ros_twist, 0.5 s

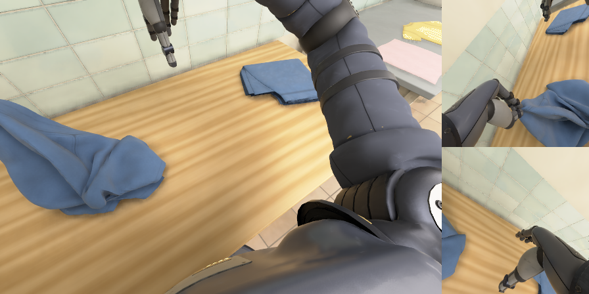R 501 -91 1106, 0 0 -100, 100 0 0, 96, tips 15 -12 123, 21 106 124, 4 106 125, -13 107 122, -28 104 102. L 525 241 1088, 0 0 -100, -81 59 0, 0, tips 17 -36 123, 22 -49 125, 6 -47 125, -12 -47 122, -28 -49 109. Base. Head -26 54. Camera 116 -32 1281, 52 -25 -81, -44 -90 0

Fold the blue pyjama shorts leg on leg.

right_twist: {linear: {x: 0.000, y: 0.000, z: 0.000}, angular: {x: 0.00, y: 0.00, z: 0.00}}
right_gripper: {position: 0.096}
right_thumb: {thumb_x: 0.000, thumb_y: 0.000, thumb_z: 0.000}
right_index: {index_x: 0.000, index_y: 0.000, index_z: 0.000}
right_middle: {middle_x: 0.000, middle_y: 0.000, middle_z: 0.000}
right_ring: {ring_x: 0.000, ring_y: 0.000, ring_z: 0.000}
right_little: {little_x: 0.000, little_y: 0.000, little_z: 0.000}
left_twist: {linear: {x: -0.005, y: -0.026, z: 0.142}, angular: {x: 0.00, y: 0.00, z: 0.00}}
left_gripper: {position: 0.000}
left_thumb: {thumb_x: 0.000, thumb_y: 0.000, thumb_z: 0.000}
left_index: {index_x: 0.000, index_y: 0.000, index_z: 0.000}
left_middle: {middle_x: 0.000, middle_y: 0.003, middle_z: -0.001}
left_ring: {ring_x: 0.000, ring_y: 0.000, ring_z: 0.000}
left_little: {little_x: 0.000, little_y: 0.000, little_z: 0.000}
cmd_vel: {linear: {x: 0.000, y: 0.000}, angular: {z: 0.000}}
head: {pan: 0.00, tilt: 0.00}
